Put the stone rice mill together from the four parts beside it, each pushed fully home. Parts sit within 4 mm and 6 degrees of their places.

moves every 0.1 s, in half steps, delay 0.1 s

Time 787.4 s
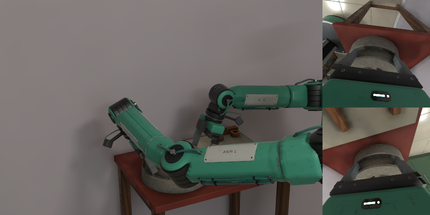C522 R525710665465593489533501405110e632672699 L482710650535593512466500594110e509663562

hold
L545504521506504490500
R470496483 L543504520
R482496486 L532502516
R497494492 L517502511
R506482496 L498496506
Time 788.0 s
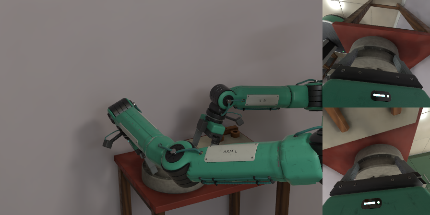C522 R525710665463592488532501405110e633672699 L482710650536592512467500594110e509663562

R514464502 L484482497
R517438516499500502500 L483450493
R515420530502500496460 L492422494
R518424555505498489460 L496404494
R527444581505496483460 L499398493e496456509
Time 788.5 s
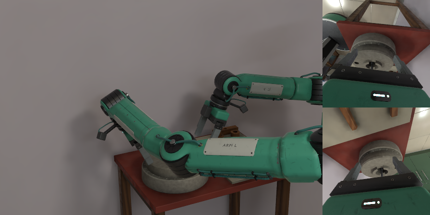C522 R528697669463592488532501405086e636667703 L479699650539591514468499595110e509657564

R532462598506496481476 L497396488e494454508
R535472604507496479500 L491400479e492452503
R536482606509496478500 L476420459
R537484607509496478500 L462448441
R538488605509496478500 L453504430
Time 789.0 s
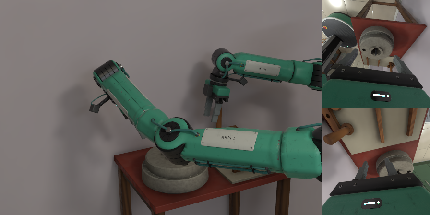C522 R537689697481598493536500407052e638656707 L474675644539591514468499595110e505647562

R538486601509496480500 L453550432
R534488590508498482500 L457570438
R527492574509498484500 L464560450
R521500554507498488500 L475544461
R515506532505498493500 L487526475
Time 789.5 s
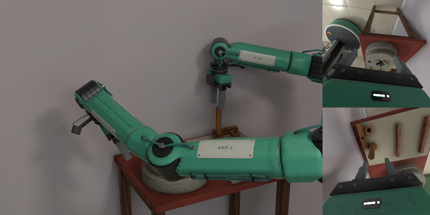C522 R546687721498600499539500408052e638648708 L463688629540591514468499595110e501652551

R509508515 L494514484
R505506504 L498506488
L500502494
hold
hold
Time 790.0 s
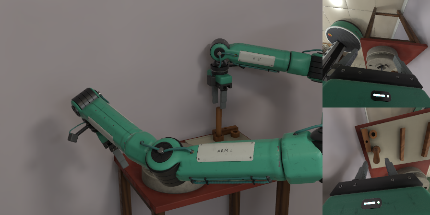C522 R547689724500600500539500408052e638648708 L461691626540591514468499595110e500654548

hold
hold
hold
L503496497
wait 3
R501510498
R502526496
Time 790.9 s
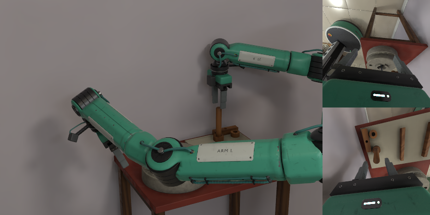C522 R547689724500600500539500408052e638648708 L461691626539591514468499595110e500654548

R502548496
R501560498
R502556496
R503542497
R503530497
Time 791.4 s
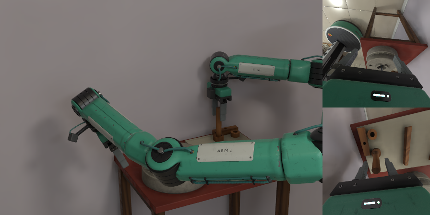C522 R547702724500600500539500408052e639653707 L461691626540591514468499595110e500654548

R503522499
R501510498
hold
hold
R501496498500500500460
R501498498500500500460
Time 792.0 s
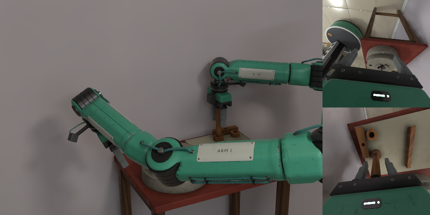C522 R547707724500600500539500408052e639655707 L461691626539591514468499595110e500654548

R501498498500500500460
R501498498500500500472
hold
hold
R502490496
R502480496
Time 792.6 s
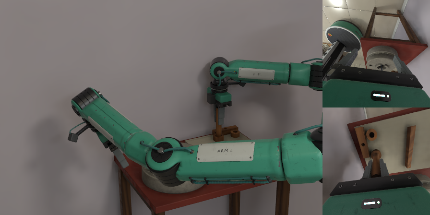C522 R547707724500600500539500408021e639655707 L461691626539591514468499595110e500654548

R502466496
R502456496
R502456496
R501466498
R501476498
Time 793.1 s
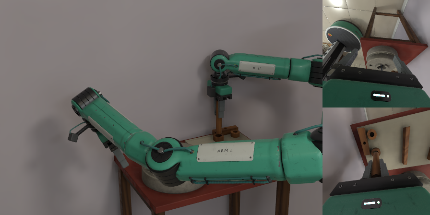C522 R547698724500600500539500408021e639652708 L461691626539591514468499595110e500654548

R501484498
R501490498
hold
hold
hold
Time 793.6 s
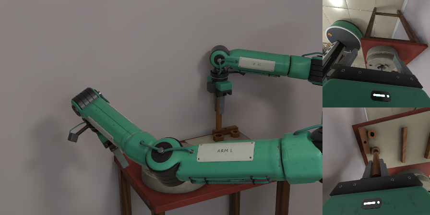C522 R547695724500600500539500408021e639651708 L461691626539591514468499595110e500654548

hold
R503498499
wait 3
R495494485
R487490469
R477484447
R469480429
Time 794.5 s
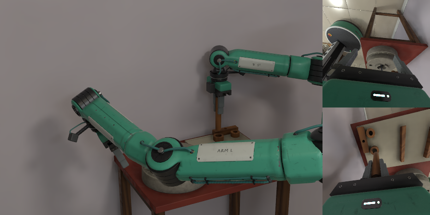C522 R546694721500600500539500408021e638651707 L461691626539591514468499595110e500654548

R466478412
R462474399
R460474399
R459476400
R458476400
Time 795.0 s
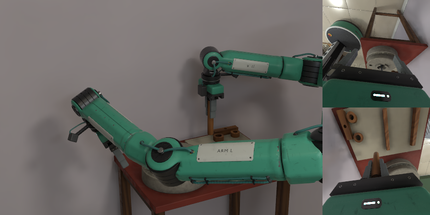C522 R536689698500600501539501408021e628650704 L461691626540591514468499595110e500654548

R458472400e438478472
R457470397e437468469
R459470400
R458472398e435474459
R458474400e435464458
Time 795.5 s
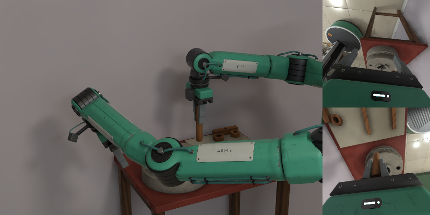C522 R524682671500600500539500408021e612645696 L461691626540591514468499595110e500654548

R458480400e434474451
R459492402e437488448
R468510417e448504452
R475528435
R487528464
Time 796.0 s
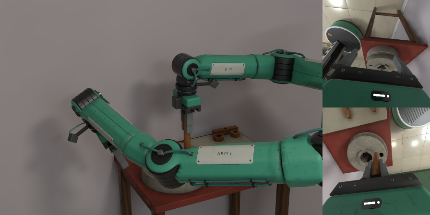C522 R513680645500600501539500408021e596640684 L461691625540591514468499595110e500655548

R497530486
R501518498
R503510499
R503504499
hold
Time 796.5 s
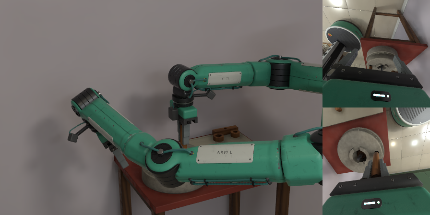C522 R511686641500600500539500408021e594643681 L461691626540591514468499595110e500655548

hold
hold
hold
R504498502
R506498502
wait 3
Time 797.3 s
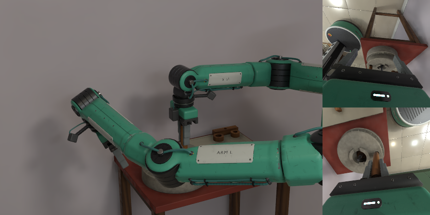C522 R511686641500600500539500408021e594643682 L461691625540591514468499595110e500655548

R503500499
R503502497
R503504497
R503506497
R503508499
R502510501
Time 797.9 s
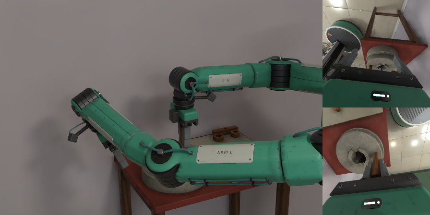C522 R511688640500600500539500408021e594644682 L461691625540591514468499595110e500655548

R502510501
R503508499
R503506499
R503508499
R502508501
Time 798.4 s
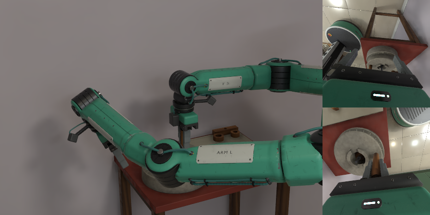C522 R511691640500600500539500408021e594645681 L461691625540591514468499595110e500655548

R504510502
R504510500
R503510499
R503508499
R504508500
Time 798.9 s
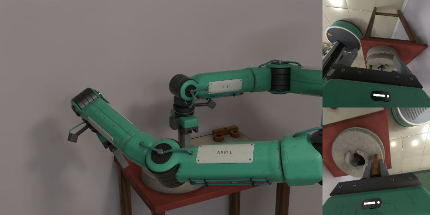C522 R511694640500600500539500408021e595647682 L461691625540591514468499595110e500655548

R504508500
R504512502
R504516502
R502498501
hold
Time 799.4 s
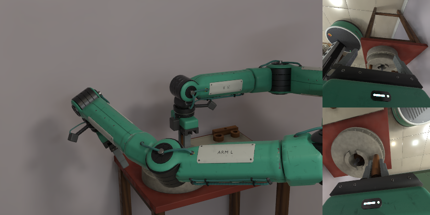C522 R511695640499600500539501408021e595647682 L461691625539591514468499595110e500655548

hold
hold
hold
hold
R504500500500500500523
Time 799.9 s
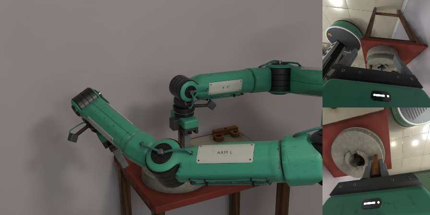C522 R511695640500600500539500408021e595647681 L461691625540591514468499595110e500655548

hold
R503498499
hold
R502494501
R502482501
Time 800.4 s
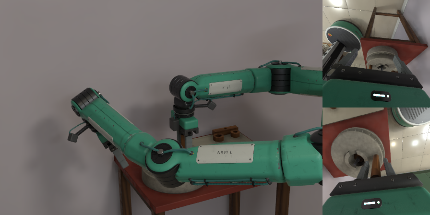C522 R511695640500600500539500408044e595647682 L461691625540591514468499595110e500655548

R504466502
R504444502
R505424504
R506410507501498498500
R510418517501492498540e500448504
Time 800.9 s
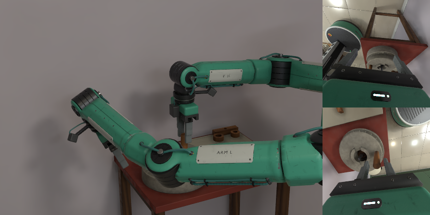C522 R512681641500600500539500408044e594641682 L461691625540591514468499595110e500655548

R524450547501478498540e522464525
R540490580502466496540
R547520594502460494534
R546534591504458495500
R543538588503458497500
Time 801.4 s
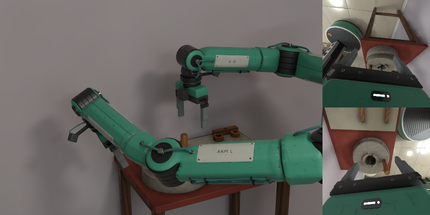C522 R520676658503600502562500422110e602635690 L461691626540591514468499595110e500654548

R543540590503458497500
R544540590504460495500
R546542591504458495500
R544540590505458498500
R543536590505460498500
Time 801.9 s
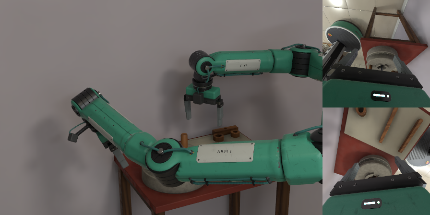C522 R531687683504600507587500452110e618639700 L461691626540591514468499595110e500654548

R543536590505460498500
R543534588505458498500
R544534590504458500500
R544536592504458500500
R543542594506458500500
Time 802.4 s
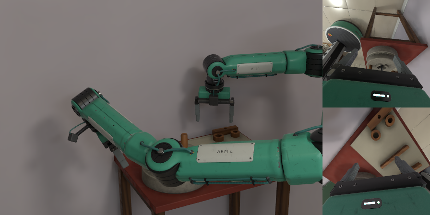C522 R542697707501599512599500488110e633642707 L461691626540591514468499595110e500654548

R541544593506458500500
R541540589506460500500
R540538586506460500500
R533532572506466500500
R526528557504474502500
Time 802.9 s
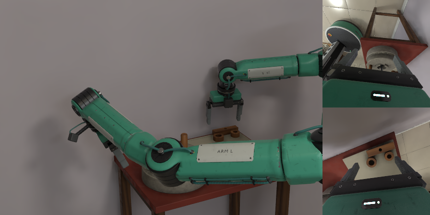C522 R553709732495598517597500526110e647645711 L461691626539591514468499595110e500654548

R516522535502482501500
R507516518502490501500
R500512504
R500508500
hold
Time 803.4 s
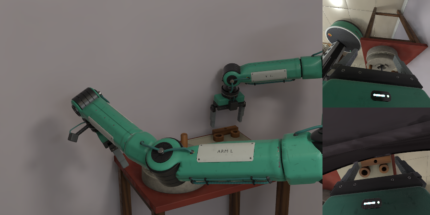C522 R555714739493598517593500537110e650647711 L461691626539591514468499595110e500654548

hold
R502498496
hold
hold
R500498496
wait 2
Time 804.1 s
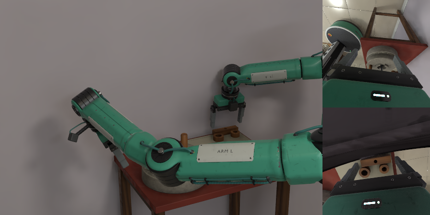C522 R555715739493598518593500537110e650648711 L461691626539591514468499595110e500654548

R499498497
R500508496
R500518496
R500526496
R498528495
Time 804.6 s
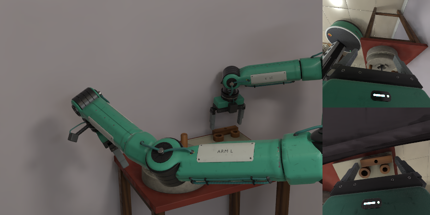C522 R555717738493598518593500537110e650649711 L461691626539591514468499595110e500654548

R500524496
R500518496
R499508497
hold
hold
